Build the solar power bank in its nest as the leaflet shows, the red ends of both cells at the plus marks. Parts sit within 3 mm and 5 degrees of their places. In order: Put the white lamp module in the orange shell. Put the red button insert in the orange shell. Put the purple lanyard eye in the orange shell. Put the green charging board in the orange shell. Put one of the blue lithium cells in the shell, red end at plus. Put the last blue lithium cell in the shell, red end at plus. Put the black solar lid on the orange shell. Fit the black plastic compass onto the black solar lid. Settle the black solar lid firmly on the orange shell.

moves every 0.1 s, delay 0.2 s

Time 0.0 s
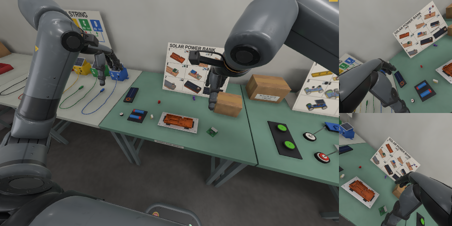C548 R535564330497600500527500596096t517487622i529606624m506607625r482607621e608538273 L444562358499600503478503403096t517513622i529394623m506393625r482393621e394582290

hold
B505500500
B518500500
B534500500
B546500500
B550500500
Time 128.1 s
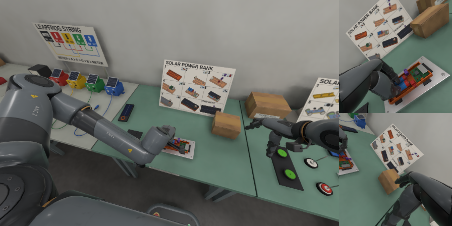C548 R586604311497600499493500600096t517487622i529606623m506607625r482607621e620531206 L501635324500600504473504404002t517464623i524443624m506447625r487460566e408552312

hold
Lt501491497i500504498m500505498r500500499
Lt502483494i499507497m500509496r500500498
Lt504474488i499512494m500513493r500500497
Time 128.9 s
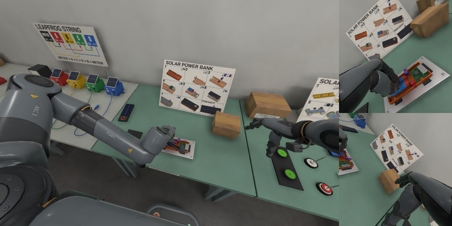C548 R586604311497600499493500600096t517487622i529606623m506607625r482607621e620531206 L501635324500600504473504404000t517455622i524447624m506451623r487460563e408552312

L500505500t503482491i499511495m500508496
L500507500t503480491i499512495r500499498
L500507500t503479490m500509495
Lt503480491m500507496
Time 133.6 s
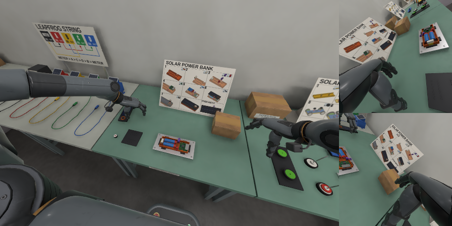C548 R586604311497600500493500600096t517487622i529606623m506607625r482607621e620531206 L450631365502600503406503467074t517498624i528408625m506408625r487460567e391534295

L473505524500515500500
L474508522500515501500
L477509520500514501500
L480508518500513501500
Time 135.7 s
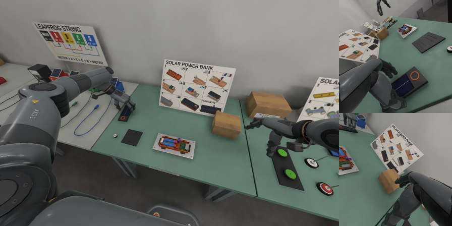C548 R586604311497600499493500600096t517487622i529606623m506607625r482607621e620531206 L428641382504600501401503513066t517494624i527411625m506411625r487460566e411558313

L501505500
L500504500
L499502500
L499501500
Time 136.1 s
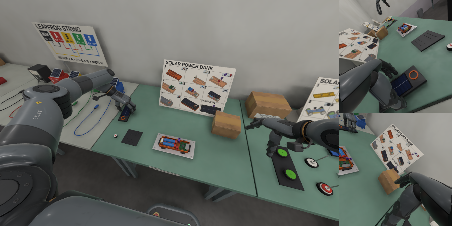C548 R586604311497600499493500600096t517487622i529606623m506607625r482607621e620531206 L428643382504600501401503513070t517496624i527410625m506410625r487459567e412560313

L499502500
L500502500
hold
L501501500
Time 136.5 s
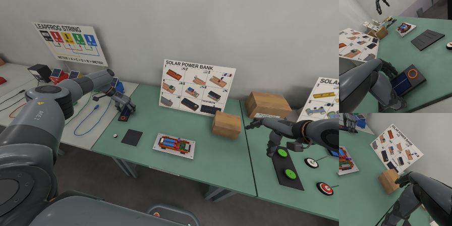C548 R586604311497600499493500600096t517487622i529606623m506607625r482607621e620531206 L428644382504600501401503513070t517496624i527410625m506410625r487459567e412561313

hold
L500501500
L499502500
hold
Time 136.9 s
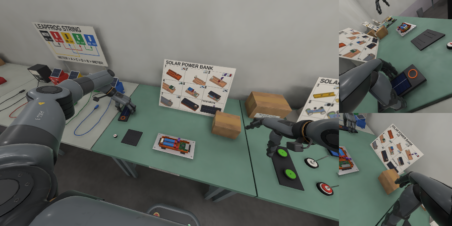C548 R586604311497600499493500600096t517487622i529606623m506607625r482607621e620531206 L428644382504600501401503513070t517496624i527410625m506410624r487459567e413561313

L500500500
hold
hold
hold
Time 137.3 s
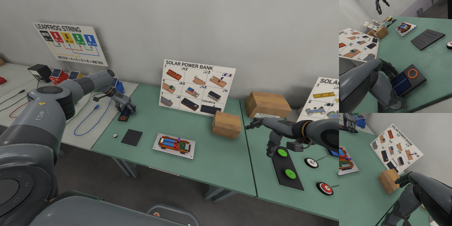C548 R586604311497600499493500600096t517487622i529606623m506607625r482607621e620531206 L428644382504600501401504513070t517496624i527410625m506410624r487459567e413562314

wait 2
Lt500497500i500503500m500503500
Lt500496500i500505500m500505500
Lt500496500
Lt500496500i500505500m500505500
Lt500496500i500505500m500505500
Lt500496500i500505500m500505500
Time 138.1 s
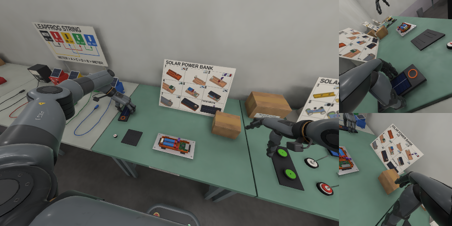C548 R586604311497600499493500600096t517487622i529606623m506607625r482607621e620531206 L428644382504600501401503513063t517493624i527414625m506414624r487459567e413561313

Lt500496500i500505500m500505500
Lt500501500i500499500m500505500
Lt500497500i500501500m500501500
Lt501490499i500504499m500503499r500500498
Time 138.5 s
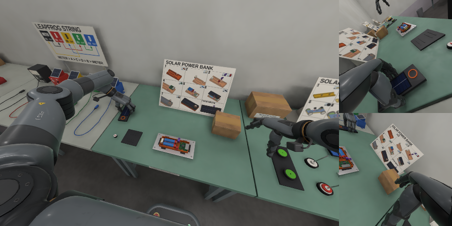C548 R586604311497600499493500600096t517487622i529606623m506607625r482607621e620531206 L428644382504600501401503513056t517491624i527419625m506419625r487459567e413561313

Lt501483499i499508500m500505499r500500497
Lt501483499m500506499
Lt501483498i499509499m500508498r500500497
Lm500509499r500500497
L500499499
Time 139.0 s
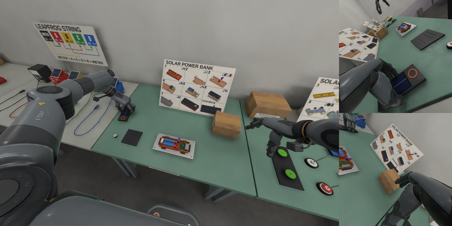C548 R586604311497600499493500600096t517487622i529606623m506607625r482607621e620531206 L428644382504600501401503513053t517489624i527419625m506419624r487459564e413561313

Lr500500497
L500497500
L500496500
L500494500r500499497
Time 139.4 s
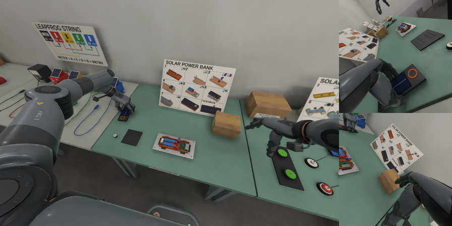C548 R586604311497600499493500600096t517487622i529606623m506607625r482607621e620531206 L428644382504600501401503513053t517489624i527420625m506420625r487459560e412561313

L500493500
L500492500
L500492500
Lm500508498r500499499
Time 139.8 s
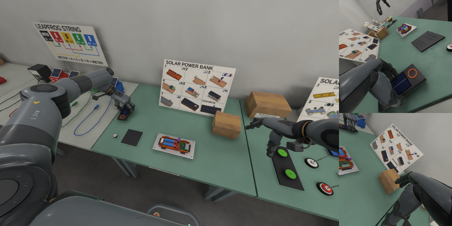C548 R586604311497600499493500600096t517487622i529606623m506607625r482607621e620531206 L428642382503600501401503513053t517489624i527420625m506420625r487458558e411560313

L500498500
hold
hold
L500497500
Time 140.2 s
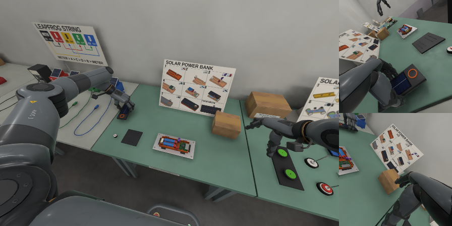C548 R586604311497600499493500600096t517487622i529606623m506607625r482607621e620531206 L428640382503600501401503513053t517489624i527420624m506420625r486457556e410558312

L500494500
L501489498500499500500
L504485496500498500500
L507483494500495500500
L511484491500493500500
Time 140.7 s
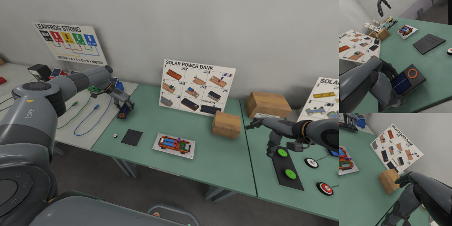C548 R586604311497600499493500600096t517487622i529606623m506607625r482607621e620531206 L428638382503600501401503513053t517489624i527420624m506420625r486457556e408556311

L515487488500490500500
L519492485500488500500e481479483
L522497483500487499500
L524499482500487499500
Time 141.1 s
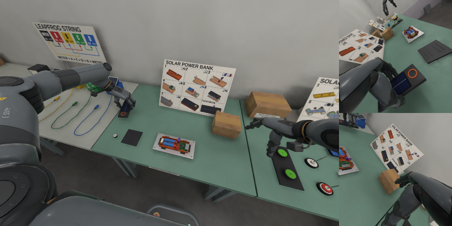C548 R586604311497600499493500600096t517487622i529606623m506607625r482607621e620531206 L432631379503600502400503505053t517489624i527420624m506420624r486457556e400549306

L524499481500487500500
L524499481500487500500
L524499481501487500500
L524500481501488500500e495485491
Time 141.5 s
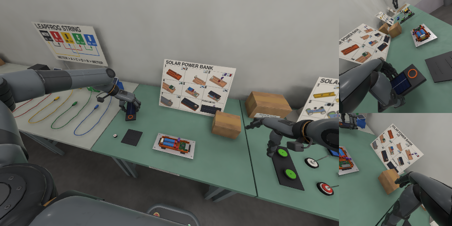C548 R586604311497600499493500600096t517487622i529606623m506607625r482607621e620531206 L444630371502600502402503483053t517489624i527420624m506420624r486457556e393541299

L525500481500488500500
L524500481500487500500
L523500481500487500500
L522499482500488499500
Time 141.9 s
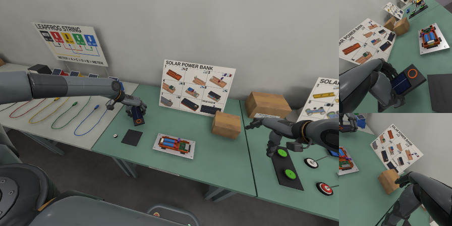C548 R586604311497600499493500600096t517487622i529606623m506607625r482607621e620531206 L453630364502600503406503466053t517489624i527420624m506420624r486457556e391536295

L522499483500489499500
L521500483500489499500e495507495
L521500483500489500500
L522500483500488500500
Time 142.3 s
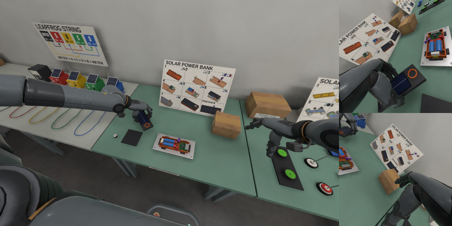C548 R586604311497600499493500600096t517487622i529606623m506607625r482607621e620531206 L465630356501600503415503448053t517489624i527420624m506420624r486457556e391532293

L524499483501487499500
L525500482501487499500
L525500482500487500500
L525499481500487500500
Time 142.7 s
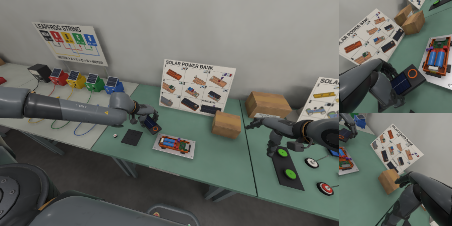C548 R586604311497600499493500600096t517487622i529606623m506607625r482607621e620531206 L475630349500600503425503434053t517489624i527420624m506420624r486457556e388538292

L524500481500487499500
L524500482500487499500
L524500482500487500500
L525500481500487500500
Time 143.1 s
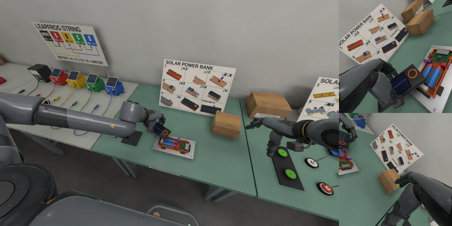C548 R586604311497600499493500600096t517487622i529606623m506607625r482607621e620531206 L486630341500600504440503420053t517489623i527420624m506420624r486457556e390545295

L525500481500487500500e522515522
L525500481500487501500
L523501482500488501500
L520502484500490500500
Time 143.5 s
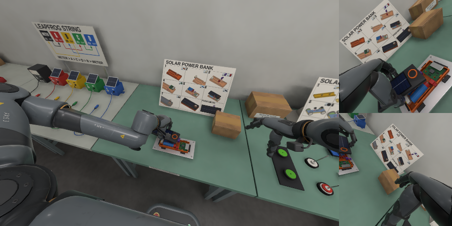C548 R586604311497600499493500600096t517487622i529606623m506607625r482607621e620531206 L495630335500600503455503411053t517489623i527420624m506420624r486457556e397551303

L516503487500493500500
L511505491500496500500
L507507494500497500500
L504507497
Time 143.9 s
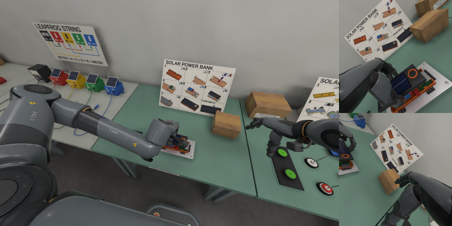C548 R586604311497600499493500600096t517487622i529606623m506607625r482607621e620531206 L505631328499600503471503404053t517489623i527420624m506420624r486457556e407559311

L501506499
L500504500
L500502500
L500501500
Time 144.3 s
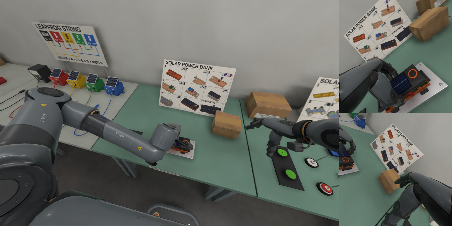C548 R586604311497600499493500600096t517487622i529606623m506607625r482607621e620531206 L507634326499600503474503404053t517489623i527420624m506420624r486457556e410562312

hold
hold
hold
L500500499
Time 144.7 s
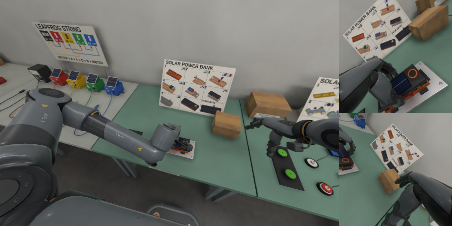C548 R586604311497600499493500600096t517487622i529606623m506607625r482607621e620531206 L507634326499600503474503404053t517489623i527420624m506420624r486457556e410562312

L500501499
L500502499
L500502500
L500502500
L500502500
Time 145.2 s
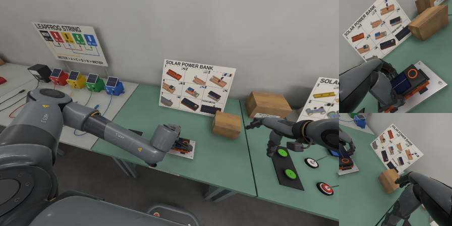C548 R586604311497600499493500600096t517487622i529606623m506607625r482607621e620531206 L507635326499600503474503404053t517489623i527420624m506420624r486457556e410563312

hold
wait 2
L500500499
L501500499500501500500
L501501499e502497502
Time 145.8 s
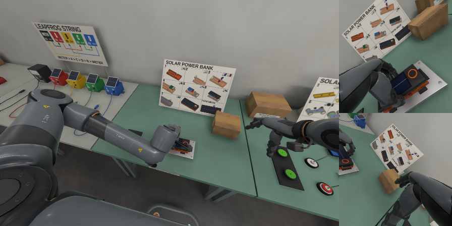C548 R586604311497600499493500600096t517487622i529606623m506607625r482607621e620531206 L508636326499600503474503404053t517489623i527420624m506420624r486457556e411563312

L500501500
L499501500
L500501500
L500502500
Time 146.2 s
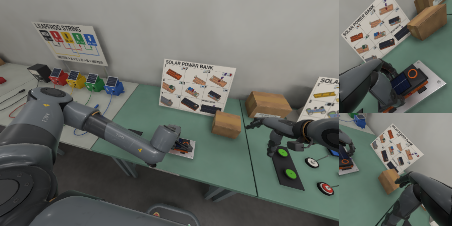C548 R586603311497600499493500600096t517487622i529606623m506607625r482607621e620531206 L508636326499600503473503404053t517489623i527420624m506420624r486457556e411562312

hold
L500501500
L500501500
L500502499
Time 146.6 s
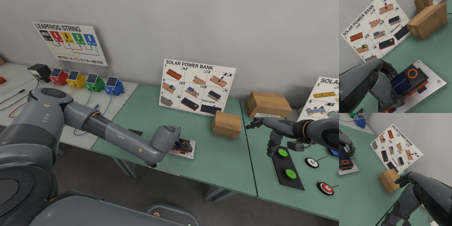C548 R586603311497600499493500600096t517487622i529606623m506607625r482607621e620531206 L508636326499600503473503404053t517489623i527420624m506420624r486457556e411562312

hold
L500501500
L500502500
hold
L500500500
